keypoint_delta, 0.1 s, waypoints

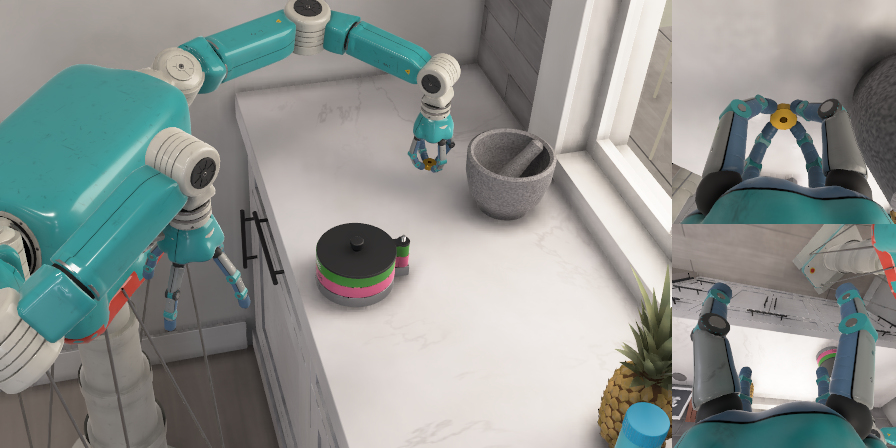R -171 923 928, 0 100 0, 35 0 94, 126, tips 0 -73 123, 72 0 123, 0 72 123, -72 0 123. L 225 1215 1602, 1 100 1, 90 -1 43, 25, tips 0 19 122, 19 0 122, 0 -19 122, -19 0 122. Base. Camera 1284, 1 66 75, 100 -2 0

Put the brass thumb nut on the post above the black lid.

R500500500499500500500500500 L501498499484500494510499507t500495498i492500497m500507497r508500497 B500500500
